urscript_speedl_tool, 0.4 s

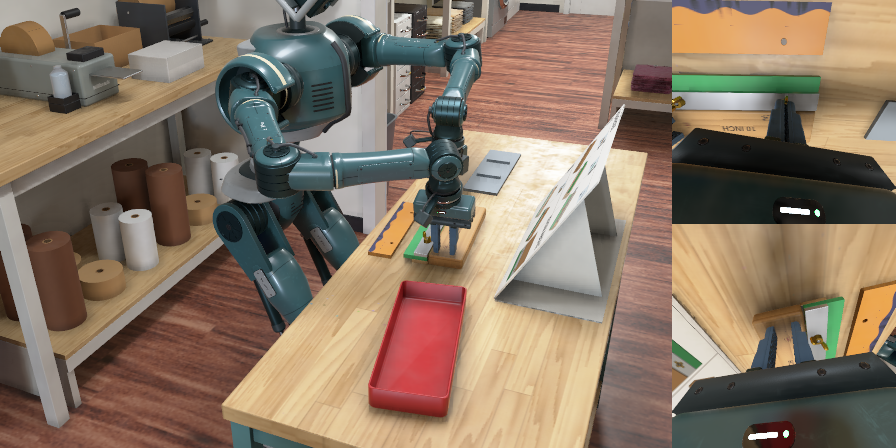R 199 722 1283, 8 98 20, -93 0 36, 22. L 222 712 1469, 0 100 0, 55 0 83, 2. Base. Camera 760, -1 46 89, 100 3 0

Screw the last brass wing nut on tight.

speedl(in_tool([0.000, 0.000, 0.000, 0.00, 0.00, 0.00]), a=5) # right
rq_move(205) # right
speedl(in_tool([0.000, -0.002, 0.001, 0.00, 0.00, 1.27]), a=5) # left
rq_move(255) # left
set_base([0.000, 0.000, 0.000])
